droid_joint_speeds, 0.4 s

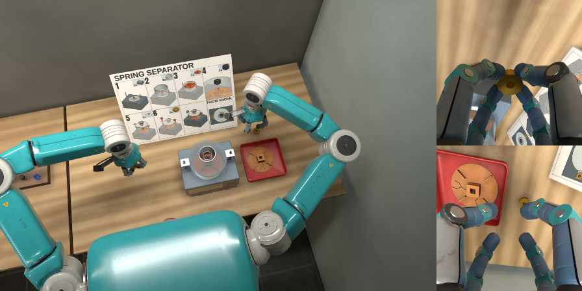R joints 75 75 -49 107 -80 104 -94, 440 -331 178, 0 1 -100, 81 -58 -1, 36, tips 0 -25 123, 24 0 123, 0 25 123, -24 0 123. L joints 128 48 -98 112 -56 72 148, 367 80 200, 0 0 -100, 37 93 0, 20, tips 0 17 122, 15 0 122, 0 -17 122, -18 0 122. Torso joints 353. Base. Camera -77 -110 1246, 39 -8 -92, -21 -98 -1

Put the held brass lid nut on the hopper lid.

[-0.06, 0.01, -0.08, -0.19, -0.10, -0.09, -0.91, 0.71, 0.000, 0.000, 0.000, 0.000, 0.000, 0.000, 0.000, 0.000, 0.000, 0.000, 0.000, 0.000, 0.01, -0.23, 0.04, -0.17, 0.03, -0.01, 0.07, 0.96, 0.000, 0.000, 0.000, 0.000, 0.000, 0.000, 0.000, 0.000, 0.000, 0.000, 0.000, 0.000, 0.001, 0.000, 0.000, 0.000]
